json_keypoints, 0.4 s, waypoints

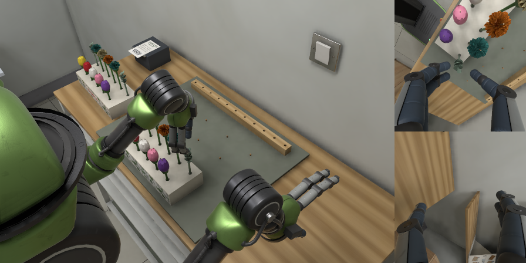R 521 -259 234, 88 -6 -47, 47 4 88, 126, tips 0 -75 146, 12 74 147, -12 74 147. L 453 104 198, 0 0 -100, 82 58 0, 37, tips 0 27 145, 12 -26 147, -12 -26 146. Base. Camera 103 -487 909, 39 59 -70, 78 -62 -8
{"right": {"points": [415.3, -251.0, 289.8, 486.9, -261.8, 169.4, 555.5, -255.3, 298.2], "thumb": [0.0, -74.9, 145.6], "index": [11.5, 73.7, 146.7], "middle": [-11.5, 73.7, 146.7]}, "left": {"points": [452.2, 104.0, 317.9, 475.7, 120.4, 198.0, 429.5, 87.7, 197.8], "thumb": [0.0, 27.4, 145.0], "index": [11.5, -26.4, 146.5], "middle": [-11.5, -26.2, 146.4]}, "base": [0.0, 0.0, 0.000]}

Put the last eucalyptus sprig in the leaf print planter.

{"right": {"points": [415.4, -251.0, 289.6, 487.0, -261.9, 169.3, 555.6, -255.3, 298.1], "index": [11.5, 73.6, 146.8], "middle": [-11.5, 73.6, 146.8]}, "left": {"points": [460.5, 174.3, 389.4, 515.8, 206.3, 273.4, 424.8, 141.7, 266.1], "thumb": [0.0, 55.1, 145.0], "index": [11.5, -53.8, 146.6], "middle": [-11.5, -54.7, 146.5]}}
